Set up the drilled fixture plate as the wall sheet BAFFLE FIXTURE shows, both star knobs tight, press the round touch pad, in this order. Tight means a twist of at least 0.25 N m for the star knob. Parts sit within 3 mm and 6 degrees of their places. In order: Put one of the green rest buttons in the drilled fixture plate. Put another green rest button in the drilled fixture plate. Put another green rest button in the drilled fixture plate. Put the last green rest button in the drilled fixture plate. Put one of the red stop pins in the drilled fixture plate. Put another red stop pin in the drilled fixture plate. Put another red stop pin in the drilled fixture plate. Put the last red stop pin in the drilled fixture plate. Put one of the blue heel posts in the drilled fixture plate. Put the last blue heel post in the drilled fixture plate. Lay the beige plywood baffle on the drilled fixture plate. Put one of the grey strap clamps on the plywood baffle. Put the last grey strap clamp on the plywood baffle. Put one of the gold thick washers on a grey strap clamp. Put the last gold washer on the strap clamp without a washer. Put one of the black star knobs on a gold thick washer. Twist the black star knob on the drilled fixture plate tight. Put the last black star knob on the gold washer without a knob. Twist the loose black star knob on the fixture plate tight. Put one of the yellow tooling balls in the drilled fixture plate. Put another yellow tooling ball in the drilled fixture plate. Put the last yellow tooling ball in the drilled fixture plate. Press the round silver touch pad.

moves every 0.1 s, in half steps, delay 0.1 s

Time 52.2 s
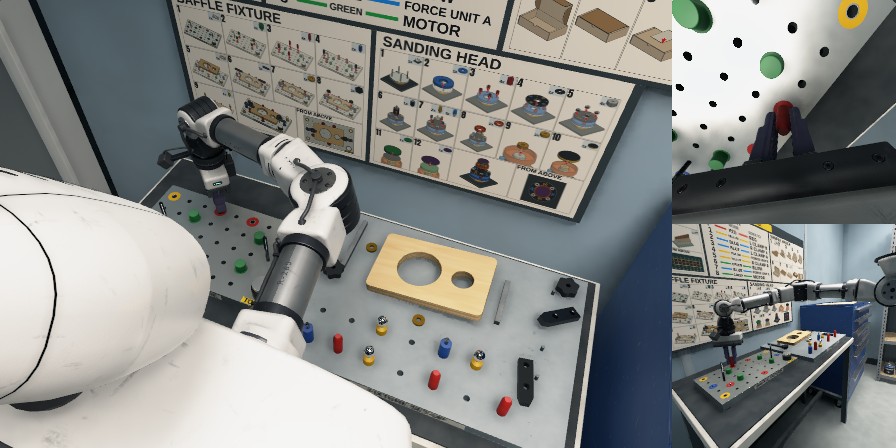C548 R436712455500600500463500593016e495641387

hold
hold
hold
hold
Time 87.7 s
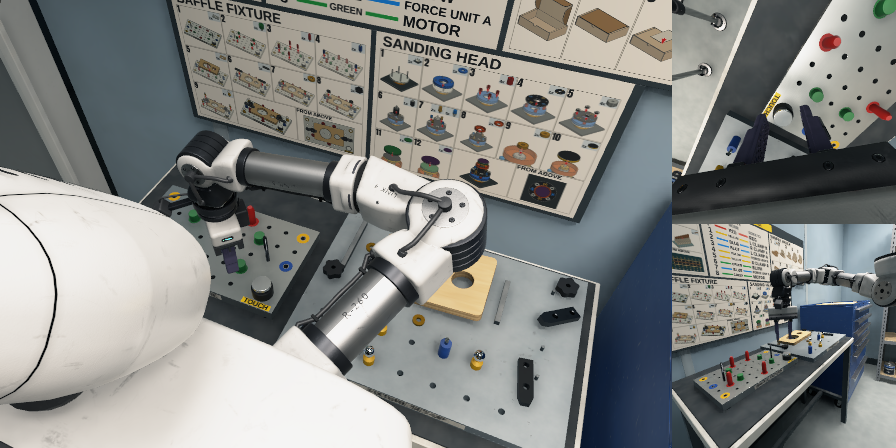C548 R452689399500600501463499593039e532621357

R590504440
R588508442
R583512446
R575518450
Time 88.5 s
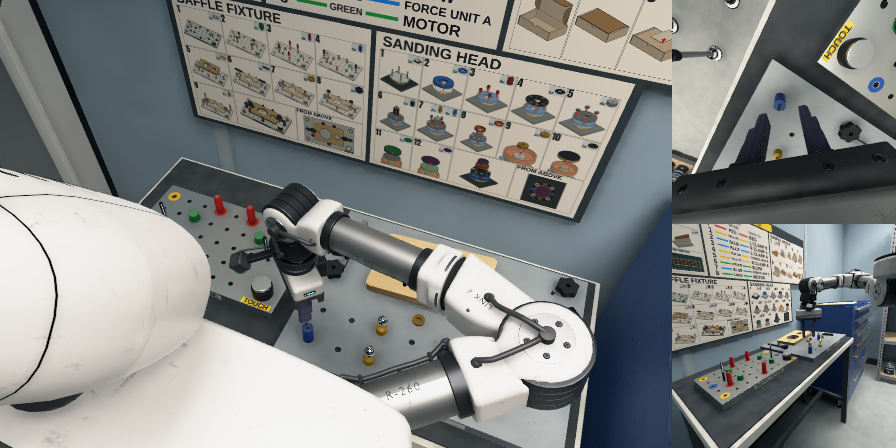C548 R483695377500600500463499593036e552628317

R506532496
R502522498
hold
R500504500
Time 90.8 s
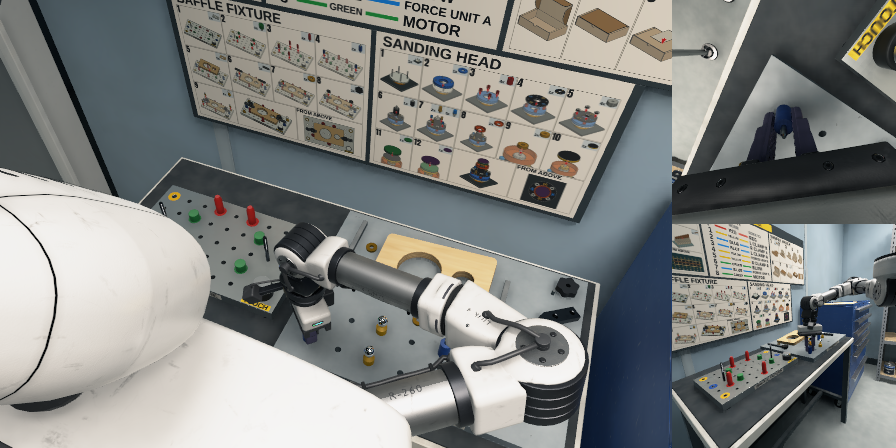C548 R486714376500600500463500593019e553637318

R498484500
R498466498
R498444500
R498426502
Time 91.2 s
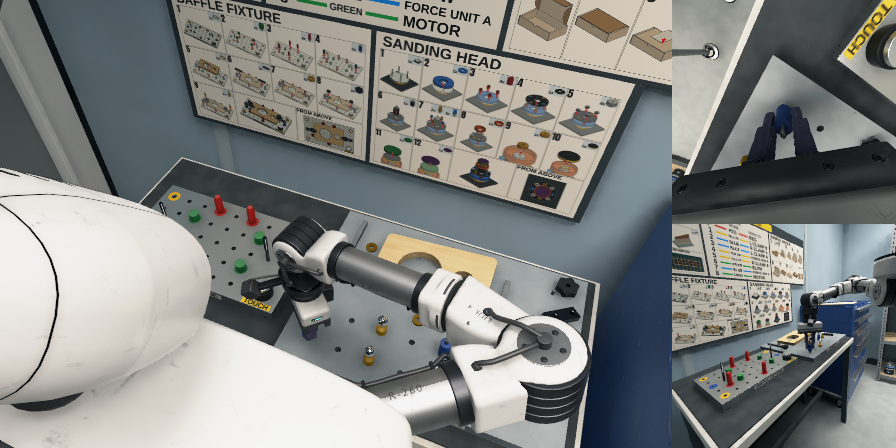C548 R486709376500600500463500593019e553635317

R494410506
R486406514
R463422535
R439448554
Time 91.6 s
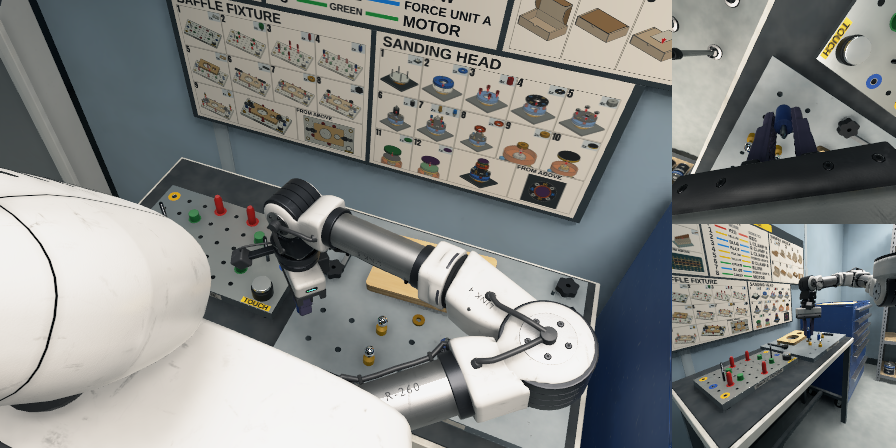C548 R484690378500600500463500593019e551626316

R422474566
R416490570
R414498572
R414498572
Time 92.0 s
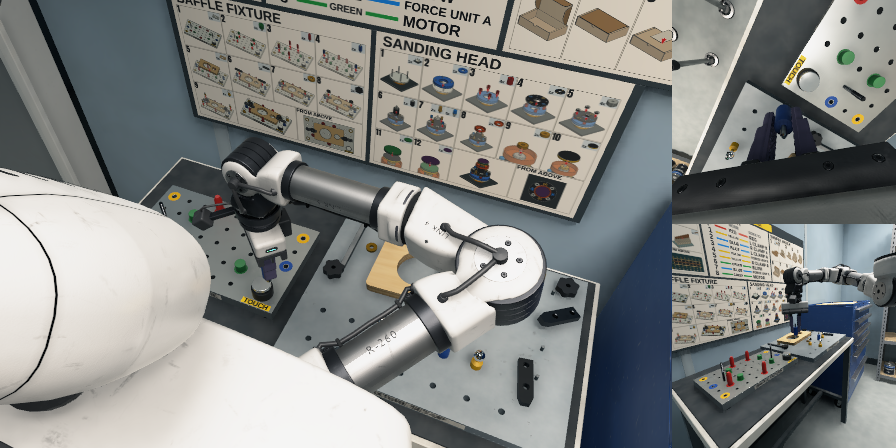C548 R467685392500600500463500593019e543621338

R416500570
R416500570
R418500570
R418498570
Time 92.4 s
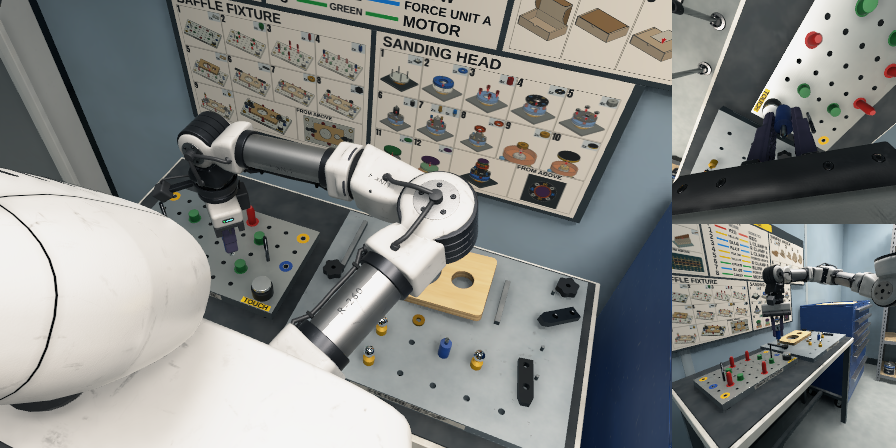C548 R452685405500600500463501593019e529620359

R416498568
R414500568
R416502570
R418502570
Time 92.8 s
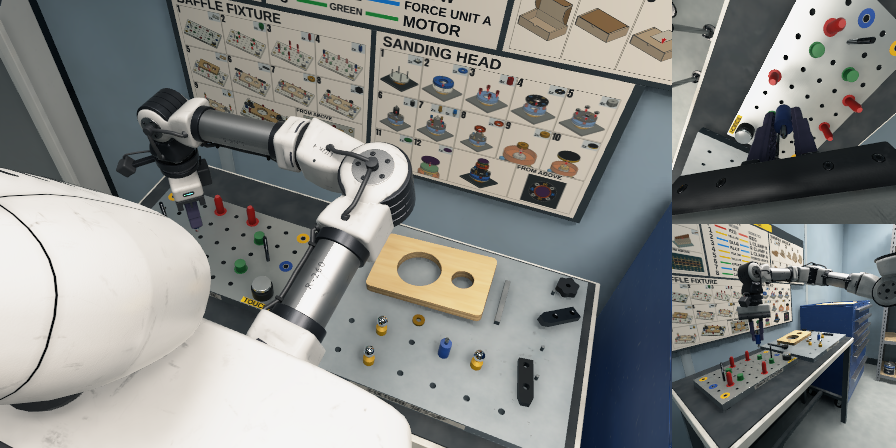C548 R432685421500600499463501593019e512621374

R416502572
R416504574
R416504574
R420508572
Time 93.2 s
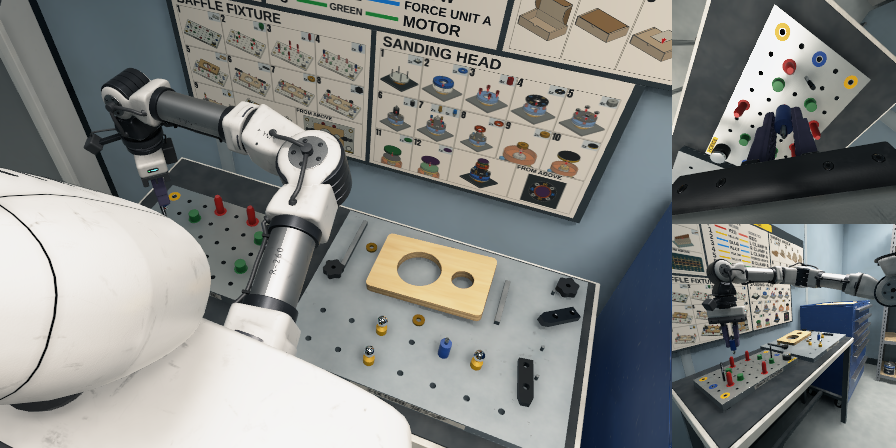C548 R414686436500600499463501593019e492625385

R432532560
R449558545
R475572529
R492572514
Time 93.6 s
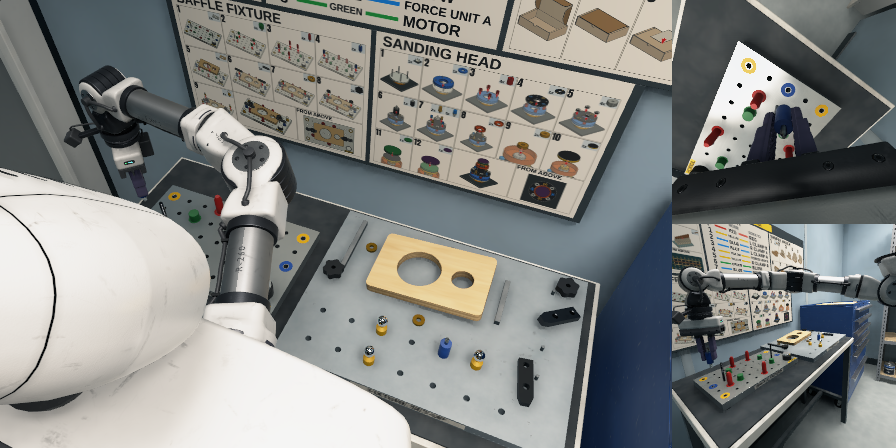C548 R401692447500600499463501593019e472631390

R502564506
R502550502
R502534500
R502522498
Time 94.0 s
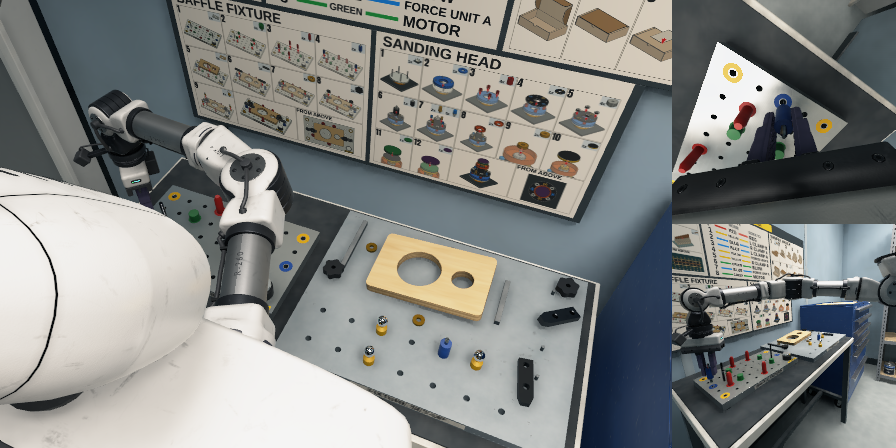C548 R400706449500600500463500593019e470638391

R502510500
hold
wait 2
R500500500
R500504500
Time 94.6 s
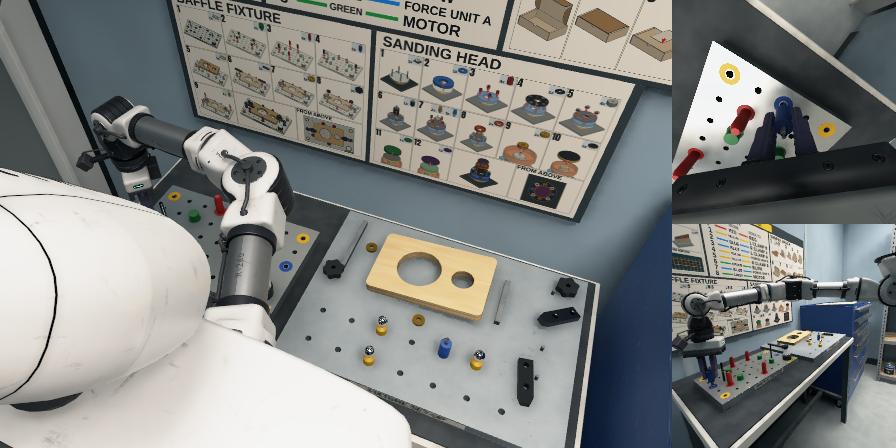C548 R401708448500600500463500593019e471639392

R500508500
R500510498
R500510498
R500510500
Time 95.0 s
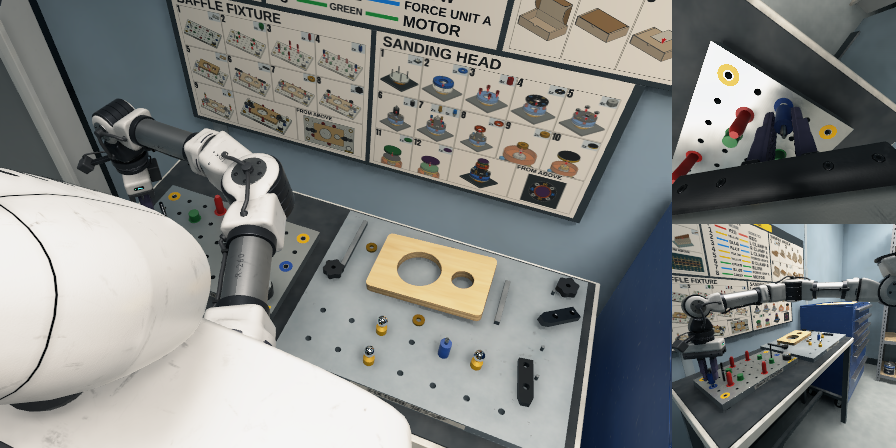C548 R401709448500600500463500593019e471640392

R500510500
R500512500
R502512500
R502512500
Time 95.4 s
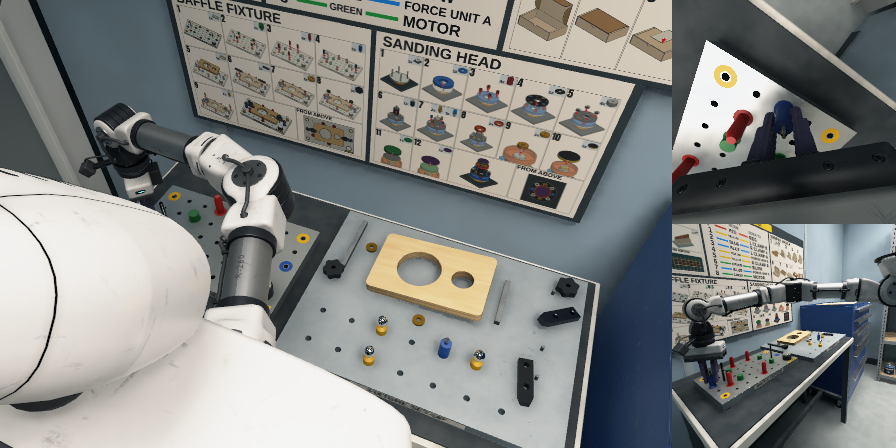C548 R401711448500600500463500593019e470641392

hold
R500502500
hold
hold
R500502500500500500515
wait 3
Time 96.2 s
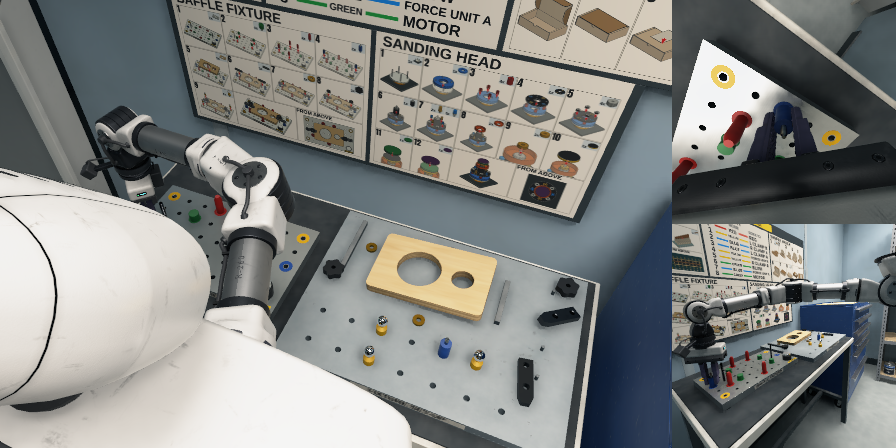C548 R401713448500600500463500593019e471642392

hold
hold
R500492500
R500478500
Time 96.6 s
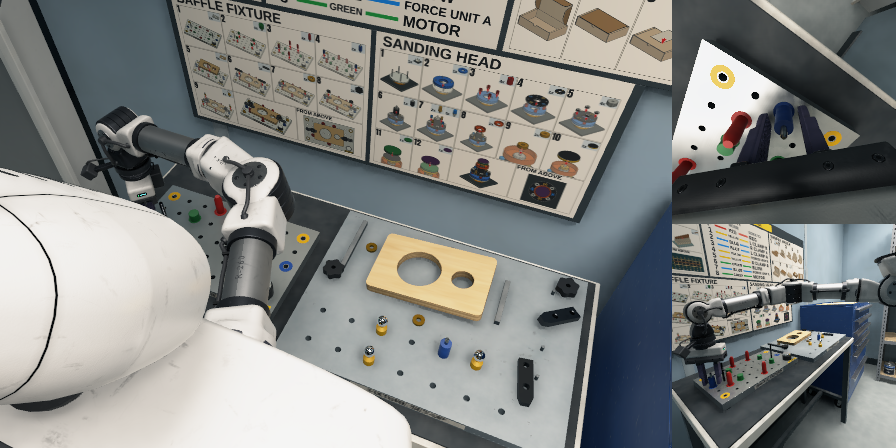C548 R401713448500600500463500593034e471642392

R500458500
R500438498
R506420496
R520406489
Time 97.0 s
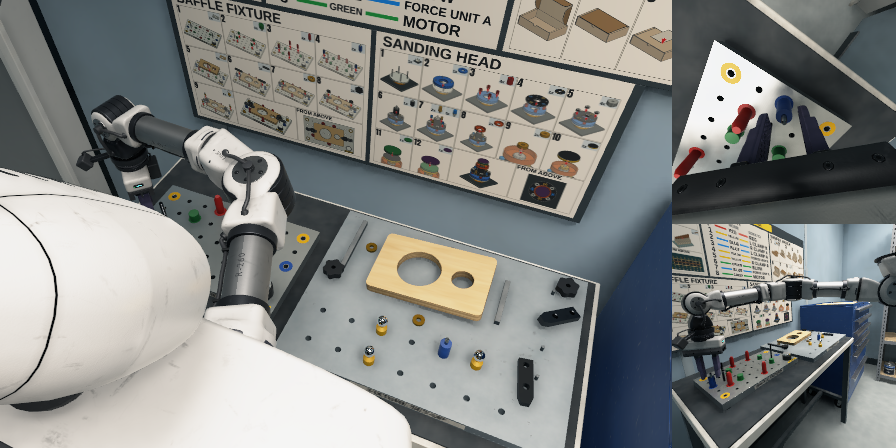C548 R401707448500600500463500593034e471638391

R540410481500500500505
R563428468
R581454458
R589480450
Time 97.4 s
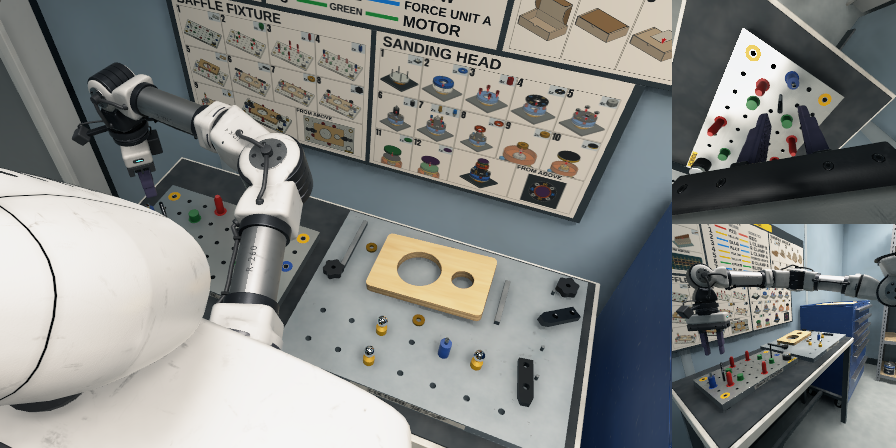C548 R408687444500600501463499593034e481628388

R591494446498502498497
R595500443
R599500445498500500500
R599500445
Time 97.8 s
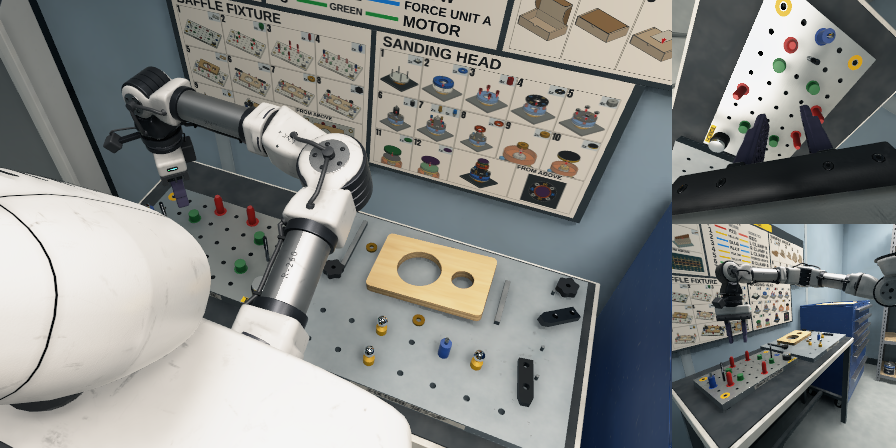C548 R427684433501600501464500593039e501623381

R599502447
R597502445
R599502443
R597502443
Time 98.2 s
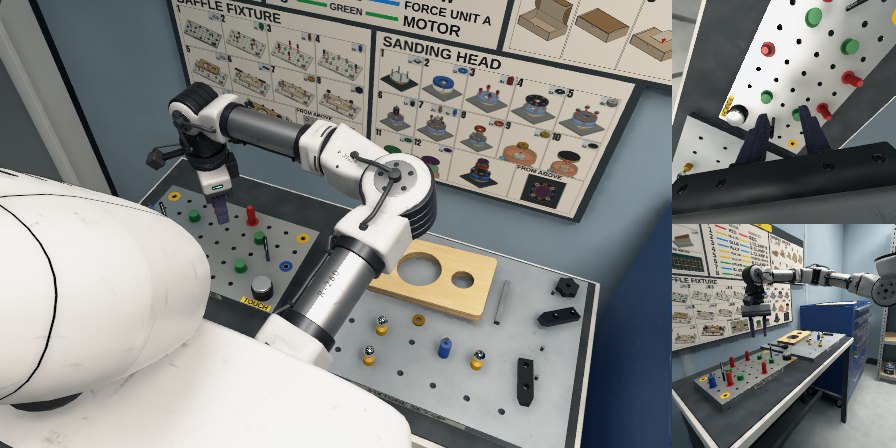C548 R448684422500600501464499593036e521622368

R597502445
R597502447
R597500449
R597500449
